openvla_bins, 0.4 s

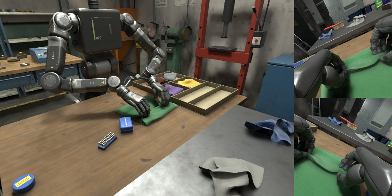R -7 77 900, 44 83 34, 67 -5 -74, 13, tips 15 33 124, 21 61 126, 4 62 125, -13 60 122, -28 62 109. L 76 41 979, 6 100 -1, -66 5 75, 1, tips 16 -45 120, 20 -60 123, 4 -61 123, -13 -62 122, -28 -63 109. Base. Camera 1272, -2 -91 -42

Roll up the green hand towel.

129 129 127 128 128 128 0 130 151 118 127 116 123 128 123 126 128 125 128 128 125 128 129 128 126 128 128 128 0 128 125 127 129 132 128 129 131 128 128 130 128 128 130 128 128 128 128
